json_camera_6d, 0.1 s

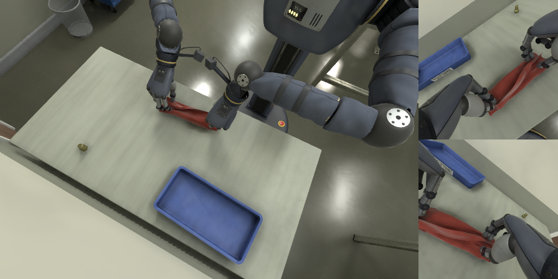R -139 -128 708, 2 42 91, -42 83 -37, 20, tips 15 29 124, 24 64 125, 6 64 126, -10 40 66, -21 39 60. L 15 -75 692, -7 4 100, 56 -83 7, 0, tips 15 -39 126, 25 -46 124, 6 -49 127, -10 -43 56, -22 -42 51. Camera 1536, 5 -36 -93
{"right": {"position": [-0.139, -0.128, 0.708], "rotation": [0.907, 0.374, -0.195, -0.421, 0.827, -0.373], "gripper": 0.020, "thumb": [0.015, 0.029, 0.124], "index": [0.024, 0.064, 0.125], "middle": [0.006, 0.064, 0.126], "ring": [-0.010, 0.040, 0.066], "little": [-0.021, 0.039, 0.060]}, "left": {"position": [0.015, -0.075, 0.692], "rotation": [-0.828, -0.560, -0.033, 0.557, -0.827, 0.072], "gripper": 0.000, "thumb": [0.015, -0.039, 0.126], "index": [0.025, -0.046, 0.124], "middle": [0.006, -0.049, 0.127], "ring": [-0.010, -0.043, 0.056], "little": [-0.022, -0.042, 0.051]}}

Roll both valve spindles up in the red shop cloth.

{"right": {"position": [-0.139, -0.128, 0.707], "rotation": [0.908, 0.372, -0.193, -0.419, 0.828, -0.374], "gripper": 0.009, "thumb": [0.015, 0.035, 0.124], "index": [0.024, 0.060, 0.125], "middle": [0.006, 0.058, 0.126], "ring": [-0.010, 0.040, 0.066], "little": [-0.021, 0.039, 0.060]}, "left": {"position": [0.015, -0.075, 0.692], "rotation": [-0.828, -0.560, -0.033, 0.557, -0.827, 0.072], "gripper": 0.000, "thumb": [0.018, -0.065, 0.115], "index": [0.020, -0.037, 0.121], "middle": [0.005, -0.036, 0.119], "ring": [-0.011, -0.042, 0.057], "little": [-0.021, -0.042, 0.051]}}
